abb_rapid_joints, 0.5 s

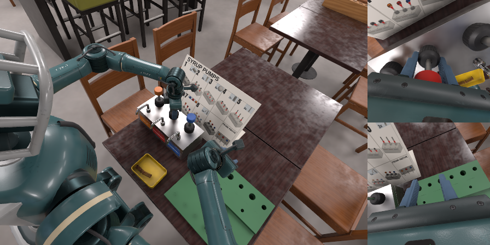R joints 94 78 -90 132 -128 75 -110, 468 -320 242, 69 -13 -71, -18 -98 0, 44. L joints 90 8 -93 70 -89 87 -157, 518 -1 140, 0 0 -100, -62 -78 0, 44. Torso joints 342. Base. Camera 122 -376 850, 45 35 -82, 69 -72 7
T_ROB_R: MoveAbsJ [94.2,77.7,-89.6,132.4,-127.9,74.8,-110.3], vmax, fine, tool0;
T_ROB_R: g_MoveTo 44.1;
T_ROB_L: MoveAbsJ [89.9,8.0,-93.5,69.7,-88.7,87.0,-156.8], vmax, fine, tool0;
T_ROB_L: g_MoveTo 43.7;
Set_torso [341.7];
Set_base [0.0,0.0,0.0];

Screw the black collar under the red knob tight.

T_ROB_R: MoveAbsJ [94.3,77.7,-89.6,132.5,-127.9,74.8,-110.3], vmax, fine, tool0;
T_ROB_L: MoveAbsJ [89.9,8.0,-93.5,69.9,-89.1,86.5,-157.6], vmax, fine, tool0;
T_ROB_L: g_MoveTo 54.0;
Set_base [0.1,0.0,0.0];
